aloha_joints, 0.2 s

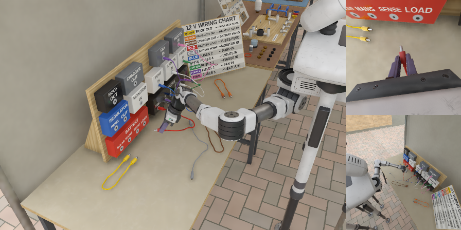R joints -71 98 99 114 117 72 109, 772 181 71, 43 27 -86, 38 -92 -10, 16. Torso joints 658. Base. Camera 145 1166 1051, 39 -69 -61, -88 -46 -4
[-1.243, 1.715, 1.731, 1.982, 2.037, 1.252, 1.910, 0.14, 0.658, 0.000, 0.000, 0.000]

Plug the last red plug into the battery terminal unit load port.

[-1.246, 1.699, 1.736, 1.968, 2.042, 1.193, 2.056, 0.00, 0.661, 0.000, 0.000, 0.000]
